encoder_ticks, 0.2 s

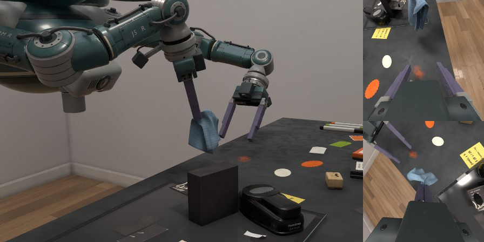R joints 72 -7 -57 70 70 -94 28, 351 119 147, -3 40 -92, 63 -70 -33, 2. L joints 65 63 -76 58 127 -84 -104, 351 298 61, 0 -67 -75, -100 -1 0, 70. Torso joints 466. Camera 826 -584 300, -58 79 -20, 81 59 -3
2871,1969,1398,2839,2848,984,2362,2,2782,2767,1179,2704,3495,1095,870,70,466

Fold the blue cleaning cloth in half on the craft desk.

2862,1926,1414,2780,2828,1031,2492,3,2782,2767,1180,2704,3495,1094,870,70,466
